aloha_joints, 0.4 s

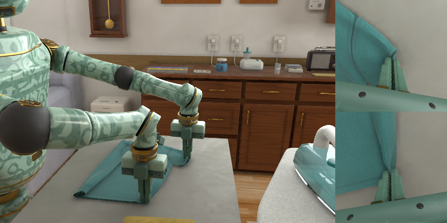R joints 94 29 -101 88 111 -91 3, 536 -139 15, 0 -1 -100, 100 -9 0, 4. L joints 83 12 -76 51 103 -105 -25, 634 125 15, 1 0 -100, 100 -10 1, 3. Torso joints 258. Base. Camera 675 -825 487, -11 94 -31, 99 12 0
[1.456, 0.205, -1.320, 0.887, 1.793, -1.833, -0.438, 0.02, 1.644, 0.503, -1.755, 1.542, 1.934, -1.590, 0.059, 0.03, 0.258, 0.000, 0.000, 0.000]

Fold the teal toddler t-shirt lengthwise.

[1.451, 0.214, -1.323, 0.906, 1.797, -1.837, -0.427, 0.01, 1.645, 0.508, -1.757, 1.554, 1.932, -1.589, 0.065, 0.01, 0.257, 0.000, 0.000, 0.000]
